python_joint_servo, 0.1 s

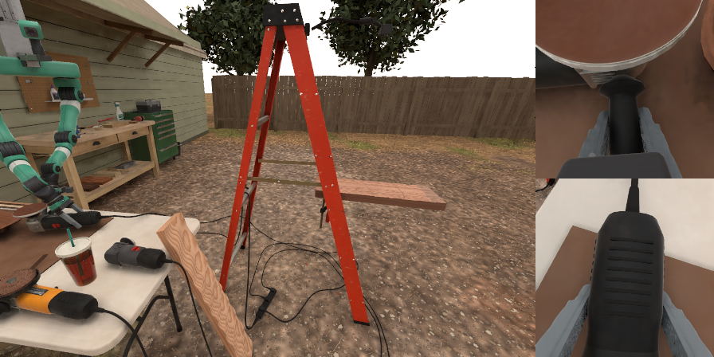R joints 11 34 35 28 -50 124, 494 -202 753, 41 29 -86, 52 -85 -4, 64. L joints -56 33 36 0 -38 -4, 296 -234 756, 29 -42 -86, -85 -52 -3, 29. Torso joints 319. Base. Camera 1663 -770 1369, -32 87 -37, 94 35 1
right.servo_j([0.187, 0.585, 0.611, 0.495, -0.872, 2.156])
right.gripper.move(0.064)
left.servo_j([-0.969, 0.576, 0.634, 0.003, -0.669, -0.065])
left.gripper.move(0.029)
torso.move(0.319)
base.move(0.000, 0.000, 0.000)

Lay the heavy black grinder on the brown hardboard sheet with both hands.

right.servo_j([0.182, 0.570, 0.674, 0.458, -0.911, 2.196])
right.gripper.move(0.054)
left.servo_j([-0.964, 0.568, 0.671, 0.017, -0.696, -0.075])
left.gripper.move(0.000)
torso.move(0.296)
